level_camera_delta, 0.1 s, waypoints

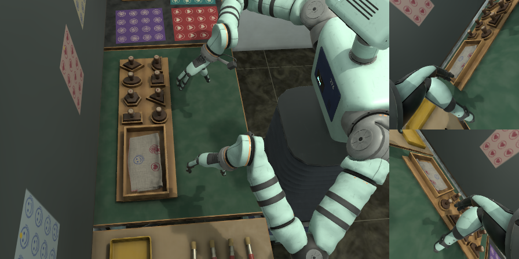R 29 946 777, 0 100 0, -94 0 -34, 81, tips 13 -11 103, 18 89 104, 3 90 106. L 67 958 458, 0 100 0, 99 0 -17, 81, tips 13 10 103, 18 -89 104, 3 -90 106. Base. Camera 1095, 3 85 53, 100 -3 0

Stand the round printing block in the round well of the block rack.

done
